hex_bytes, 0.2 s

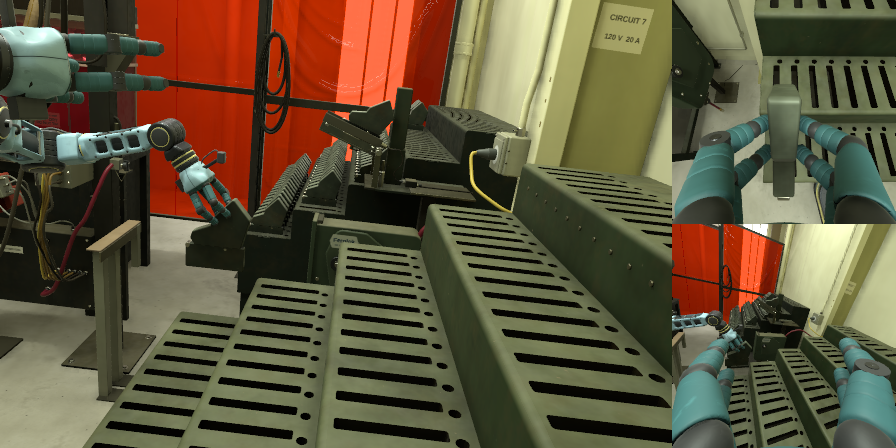R -256 46 613, 42 7 90, 89 -24 -39, 112, tips 19 -66 131, 19 66 131, -19 66 131, -19 -66 131. L -232 383 1165, 61 79 -4, -6 0 -100, 21, tips 18 19 130, 19 -19 130, -19 -19 130, -19 19 130. Base. Camera 742, 3 31 95, 99 -11 0

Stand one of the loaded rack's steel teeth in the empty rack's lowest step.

800800800800800800000800800800800800800800800800800800800800800800800800800F1B8008008008008008008008008008008008007A66777F8
